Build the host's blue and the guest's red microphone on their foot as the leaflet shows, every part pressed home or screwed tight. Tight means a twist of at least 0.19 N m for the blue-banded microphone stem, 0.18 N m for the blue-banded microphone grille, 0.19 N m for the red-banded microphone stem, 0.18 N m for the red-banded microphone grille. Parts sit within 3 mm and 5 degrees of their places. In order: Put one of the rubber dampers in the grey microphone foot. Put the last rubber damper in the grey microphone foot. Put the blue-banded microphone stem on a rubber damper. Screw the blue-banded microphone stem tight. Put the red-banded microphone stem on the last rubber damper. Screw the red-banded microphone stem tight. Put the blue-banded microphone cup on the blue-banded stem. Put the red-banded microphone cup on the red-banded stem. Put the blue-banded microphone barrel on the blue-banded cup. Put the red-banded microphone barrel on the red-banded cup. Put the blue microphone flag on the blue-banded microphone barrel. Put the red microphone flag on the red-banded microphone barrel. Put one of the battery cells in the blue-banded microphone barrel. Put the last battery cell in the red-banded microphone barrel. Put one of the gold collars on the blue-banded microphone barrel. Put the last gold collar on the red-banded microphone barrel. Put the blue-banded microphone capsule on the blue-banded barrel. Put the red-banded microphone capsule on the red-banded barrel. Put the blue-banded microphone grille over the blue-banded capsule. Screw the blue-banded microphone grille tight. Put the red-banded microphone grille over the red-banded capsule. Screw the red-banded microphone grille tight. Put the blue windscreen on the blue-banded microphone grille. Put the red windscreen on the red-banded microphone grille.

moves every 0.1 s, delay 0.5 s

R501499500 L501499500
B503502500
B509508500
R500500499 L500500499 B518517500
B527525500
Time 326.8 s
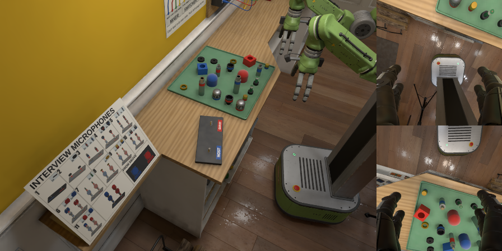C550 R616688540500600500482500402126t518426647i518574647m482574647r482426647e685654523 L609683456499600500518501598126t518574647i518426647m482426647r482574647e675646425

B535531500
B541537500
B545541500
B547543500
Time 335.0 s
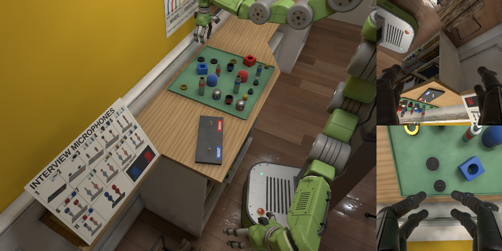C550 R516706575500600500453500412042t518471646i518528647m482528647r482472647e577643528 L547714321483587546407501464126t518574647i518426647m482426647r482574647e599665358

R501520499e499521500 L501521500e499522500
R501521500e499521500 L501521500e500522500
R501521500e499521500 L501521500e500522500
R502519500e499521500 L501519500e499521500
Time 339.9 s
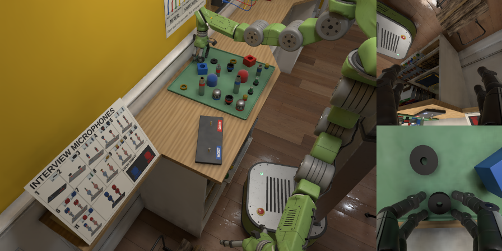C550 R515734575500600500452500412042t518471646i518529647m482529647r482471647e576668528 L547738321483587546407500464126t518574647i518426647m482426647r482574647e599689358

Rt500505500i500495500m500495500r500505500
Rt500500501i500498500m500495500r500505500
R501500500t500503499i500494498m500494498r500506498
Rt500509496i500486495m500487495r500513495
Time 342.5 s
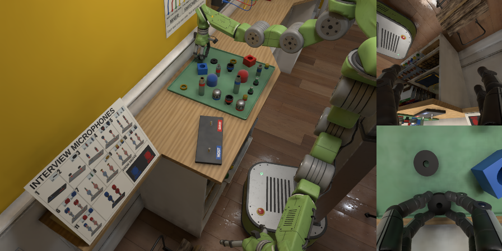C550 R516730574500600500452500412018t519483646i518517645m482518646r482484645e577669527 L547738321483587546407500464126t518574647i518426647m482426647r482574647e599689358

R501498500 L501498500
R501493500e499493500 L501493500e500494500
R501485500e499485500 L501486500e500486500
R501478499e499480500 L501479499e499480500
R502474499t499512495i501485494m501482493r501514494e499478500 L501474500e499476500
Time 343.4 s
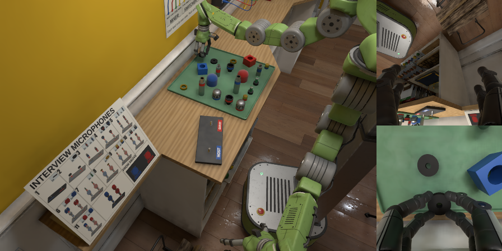C550 R517724574500600500452500412018t519483646i518517645m482518646r482484645e578664527 L547732321483587546407500464126t518574647i518426647m482426647r482574647e599684358

R501479500e499479500 L501480500e499480500
R501478500i501485494m501482493r501514495e499479500 L501479500e499480500
R501480499i501485494m501482493r501514495e499479500 L501479500e499481500
R501480499i501485494m501482493r501514495e499479500 L501479500e499481500
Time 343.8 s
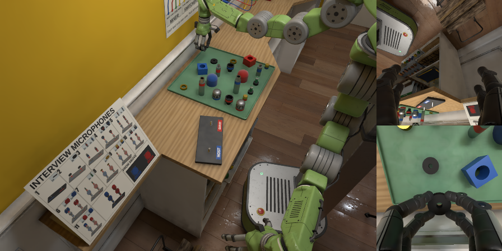C550 R517713574500600500452500412018t519483646i518517645m482518646r482484645e578654527 L547722321483587546407500464126t518574647i518426647m482426647r482574647e599673358

R502480499i501485494m501482492r501514494e500479500 L501480500e499481500
R502481500i501485494m501482492r501514494e500479500 L501482500e499482500
R501486500i501485494m501482492r501514494e499482500 L501487500e500485500
Ri501485494m501482493r501514494 L501493500
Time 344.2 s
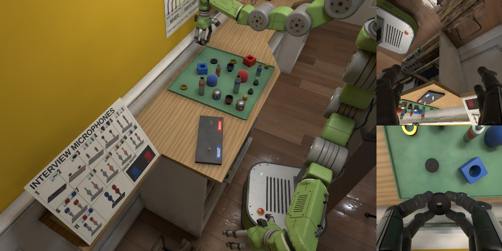C550 R517704574500600500452500412018t519483646i518517645m482518646r482484645e578646527 L547713321483587546407500464126t518574647i518426647m482426647r482574647e599665358

Ri501485494m501482493r501514494e500496500 L501498500e500499500
Ri502485494m501482493r502514495
Ri502485494m502482493r502514495
Ri502485494m502482493r502514495
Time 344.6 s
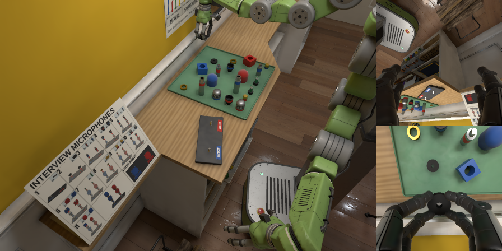C550 R517697574501600500452500412018t519483646i518517645m482518645r482484645e578637527 L547705321483587546407500464126t518574647i518426647m482426647r482574647e599657358

R502498499i502485494m502482493r502514495
R502498495i502485494m502482493r502514495
R501499489500499500500i502485494m502482493r502514495
R501500481i502485494m502482493r502514495
R502499475500498500500i502485494m502482493r502514495
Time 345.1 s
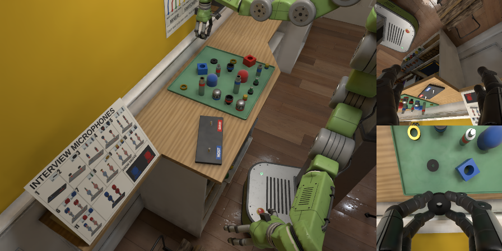C550 R517697574501600500452500412018t519483646i518517645m482518645r482484645e578636527 L547705321483587546407500464126t518574647i518426647m482426647r482574647e599657358

R502499468500498500500i502485494m502482493r502514495
R502499462500497500500i502485494m502482493r502514495
R502499456500497500500i502485494m502482493r502514495
R502500452500497500500i502485494m502482493r502514495
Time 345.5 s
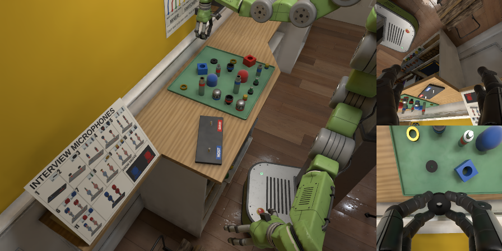C550 R517697570501600500453500412018t519483646i518517645m482518645r482484645e579639524 L547705322483587546407500464126t518574647i518426647m482426647r482574647e599656358

R502500449499497499500i502485494m502482493r502514495
R502500449499497499500i502485494m502482493r502514495
R502500450499496500500i502485494m502482493r502514495
R502501449499496500500i502485494m502482493r502514495
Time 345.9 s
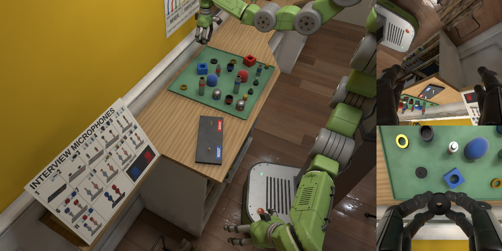C550 R517697556500600501456501410018t519483646i518517645m482518645r482484645e583647514 L547705321483587546407500464126t518574647i518426647m482426647r482574647e599656358

R502500450499497499500i502485494m502482493r502514495
R502500450499497499500t498512495i502485494m502482493r502514495
R502500450499497500500i502485494m502482493r502514495
R502500450499496500500i502485494m502482493r502514495
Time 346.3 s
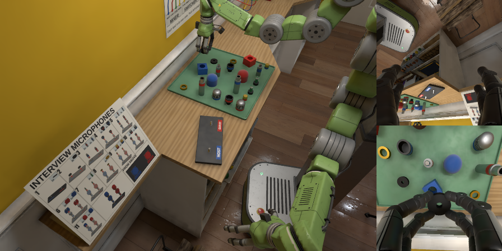C550 R518697534500600501460501408018t519483646i518517645m482518645r482484645e588652503 L547705321483587546407500464126t518574647i518426647m482426647r482574647e599656358

R502501450499496500500i502485494m502482493r502514495
R502501450499497499500i502485494m502482493r502514495
R502500451500497500500i502485494m502482493r502514495
R502500451500496500500i502485494m502482493r502514495
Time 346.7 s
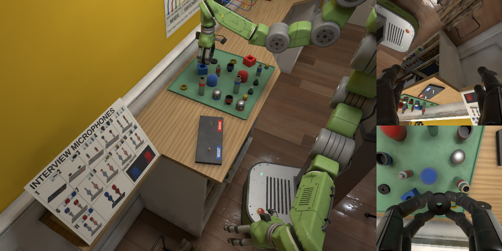C550 R518697512500600501465501406018t519483646i518517645m482518645r482484645e591655493 L547705321483587546407500464126t518574647i518426647m482426647r482574647e599657358

R502501451499497500500i502485494m502482493r502514495
R502500451499497500500i502485494m502482493r502514495
R502500451499496500500i502485494m502482493r502514495
R502499452499496500500i502485494m502482493r502514495
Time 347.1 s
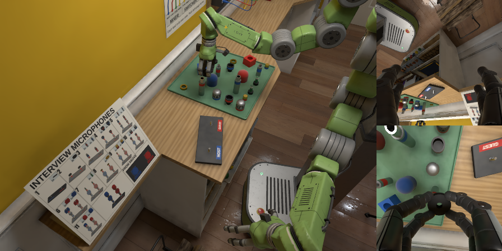C550 R519697490500600501470501405018t519483646i518517645m482518646r482484645e593657485 L547705321483587546407500464126t518574647i518426647m482426647r482574647e599656358

R503500452499497500500i502485494m502482493r502514495
R502500451499497500500i502485495m502482493r502514495
R502502451499497500500i502486495m502482493r502514495
R502505451499496501500i502486495m502482493r502514495
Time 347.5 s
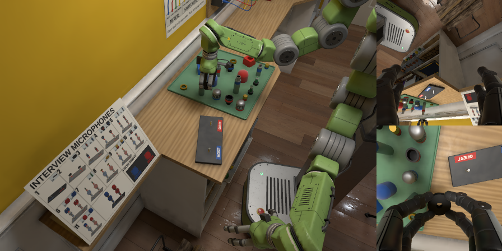C550 R519698468500600501475501403018t519483646i518517645m482518646r482484645e592658477 L547705321483587546407500464126t518574647i518426647m482426647r482574647e599657358

R502511453499496501500i502486494m502482493r502514495
R502517455499497501500i502486494m502482493r502514495
R502523459499497500500i502486494m502482493r502514495
R503529463499497500500i502486494m502482493r502514495
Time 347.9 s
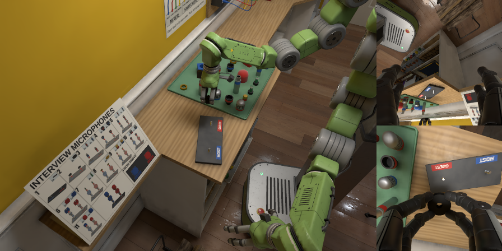C550 R520698447501600501479501402018t519483646i518516646m482518646r482484645e590657468 L547705321483587546407500464126t518574647i518426647m482426647r482574647e599657358

R503530471499497501500i502486494m502482493r502514495
R502529478499497501500i502486494m502482493r502514495
R502525485i502486494m502482493r502514495
R502520489499498501500i502486494m502482493r502513495
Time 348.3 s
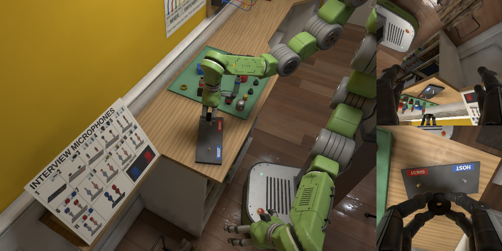C550 R520704426501600501484501401018t518483646i518516646m482518646r482484645e587657459 L547705321483587546407500464126t518574647i518426647m482426647r482574647e599657358

R501515494i502486494m502482493r502513495
R501510497i502486494m502482493r502513495
Ri502486495m502482493r502513495
R501500501499500501500i502486495m502482493r502513495
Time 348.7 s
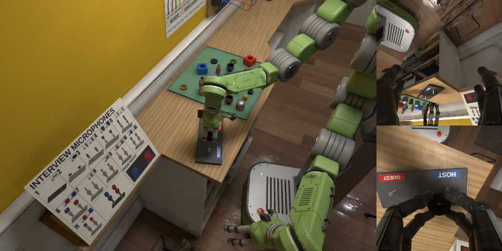C550 R521717414501600501489501401017t518483646i518516645m482518646r482484645e586657454 L547705321483587546407500464126t518574647i518426647m482426647r482574647e599657358

Ri502486495m502482493r502513495
Ri502486494m502482493r502513495
Ri502486494m502482493r502513495
Ri502486494m502482493r502513495
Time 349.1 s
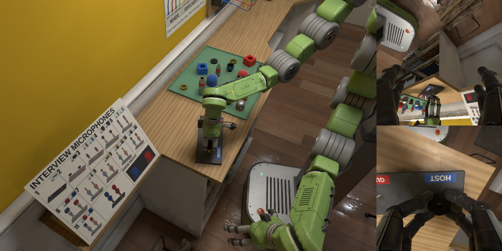C550 R521723411501600501490501400017t518483646i518516645m482518645r482484645e586657453 L547705321483587546407500464126t518574647i518426647m482426647r482574647e599657358

Ri502486494m502482493r502513495
R501499502i502486494m502482493r502513495
Ri502486494m502482493r502513495
Ri502486494m502482493r502513495
Ri502486494m502482493r502513495
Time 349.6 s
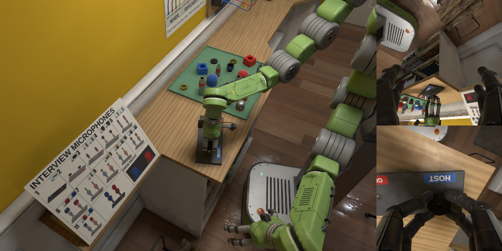C550 R521723411500600500490500400017t518483646i518516646m482518645r482484645e586657453 L547705321483587546407500464126t518574647i518426647m482426647r482574647e599656358

Ri502486494m502482493r502513495
R501500500i502486494m502482493r502513495
R501502499i502486494m502482493r502513495
R502504499i502486494m502482493r502513495
R502504499i502486494m502482493r502513495
R501504499i502486494m502482493r502513495
R501503500i502486494m502482493r502513495
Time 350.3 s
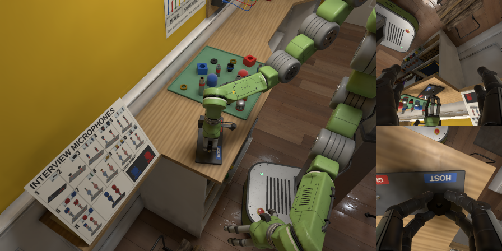C550 R521724411500600500490500400017t518483646i518516646m482518645r482484645e586657453 L547705321483587546407500464126t518574647i518426647m482426647r482574647e599656358

R501502501i502486494m502482493r502513495
Ri502486494m502482493r502513495
Ri502486494m502482493r502513495
Ri502486494m502482493r502513495
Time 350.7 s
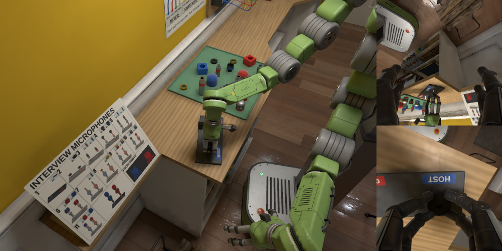C550 R521726410500600500490500400017t518483646i518516646m482518645r482484645e586657453 L547705321483587546407500464126t518574647i518426647m482426647r482574647e599656358

Ri502486494m502482493r502513495
Ri502486494m502482493r502513495
R502500500i502486494m502482493r502513495
R502501500i502486494m502482493r502513495
R502501501i502486494m502482493r502513495
R501501501i502486494m502482493r502513495
R501501501i502486494m502482493r502513495
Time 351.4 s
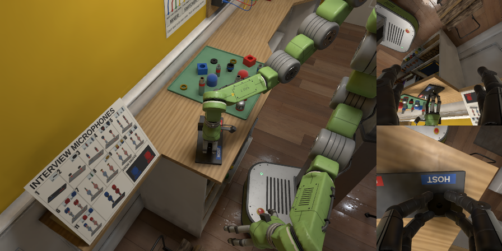C550 R521726410500600500490500400017t518483646i518516646m482518645r482484645e586657453 L547705321483587546407500464126t518574647i518426647m482426647r482574647e599656358

R501502501i502486494m502482493r502513495
R501502501i502486494m502482493r502513495
R501502501i502486494m502482493r502513495
R501503501i502486494m502482493r502513495
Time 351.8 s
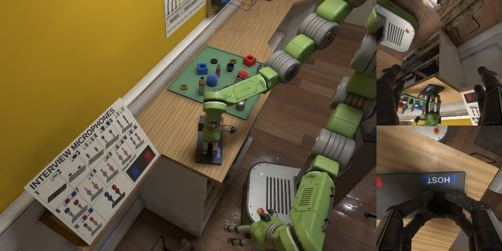C550 R521727410500600500490500400017t518483646i518516646m482518645r482484645e586657452 L547705321483587546407500464126t518574647i518426647m482426647r482574647e599656358

R501503501i502486495m502482493r502513495
R501503500i502486495m502482493r502513495
R501504500i502486494m502482493r502513495
R501504501i502486494m502482493r503513495
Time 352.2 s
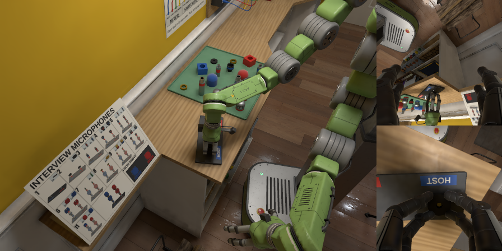C550 R521728410500600500490500400017t518483646i518516646m482518645r482484645e586657452 L547705321483587546407500464126t518574647i518426647m482426647r482574647e599656358

R502503501i502486494m502482493r503513495
R501502501i502486494m502482493r503513495
Ri502486494m502482493r503513495
R501500501i502486495m502482493r503513496
